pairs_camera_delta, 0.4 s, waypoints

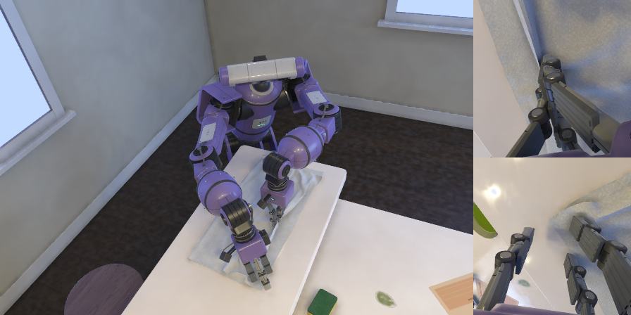R 81 366 1205, 34 85 41, -25 -34 91, 50. L 146 209 1382, 9 74 67, -87 -26 42, 0. Camera 1111, -10 -74 -66

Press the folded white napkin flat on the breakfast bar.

R: position x=+0 y=+1 z=+0 rotation rx=+0.0 ry=+0.1 rz=-0.1 grip=-1 | L: position x=+0 y=+2 z=+2 rotation rx=+0.1 ry=+0.0 rz=+0.0
